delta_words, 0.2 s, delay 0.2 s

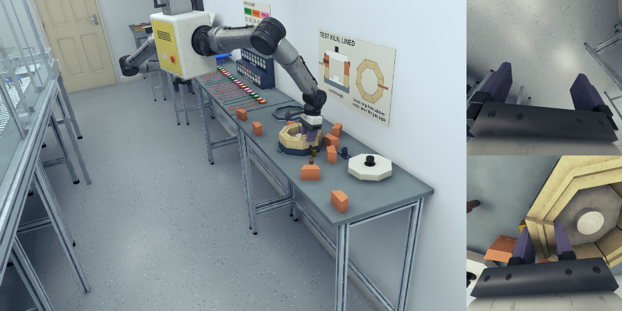R 236 710 1402, -17 98 -5, -32 -1 95, 31. L -418 754 2354, 0 100 0, 89 0 -46, 94. Base. Camera 1636, -6 48 88, 99 12 0

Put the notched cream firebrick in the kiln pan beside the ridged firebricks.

R right 1 down 13 close 10 L right 0 B500500500
